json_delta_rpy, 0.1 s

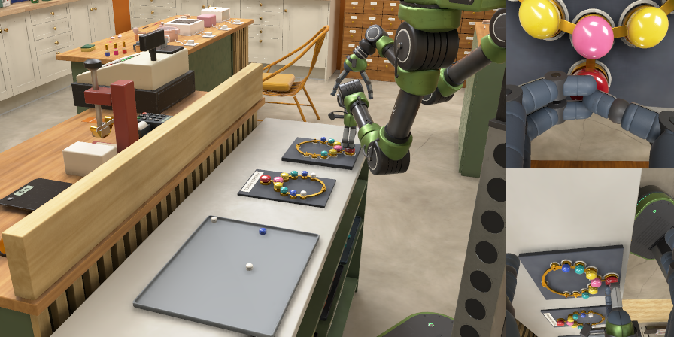R 700 -231 992, -14 22 -97, -84 -54 0, 126, tips 0 -75 146, 12 74 147, -12 74 147. L 532 -49 861, -1 3 -100, 53 -85 -3, 0, tips 0 3 127, 12 -4 129, -12 -4 129. Base. Camera -712 1380 1608, 72 -57 -41, -62 -79 0

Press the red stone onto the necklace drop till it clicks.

{"left": {"position": {"x": -0.1, "y": -0.1, "z": -1.3}}}
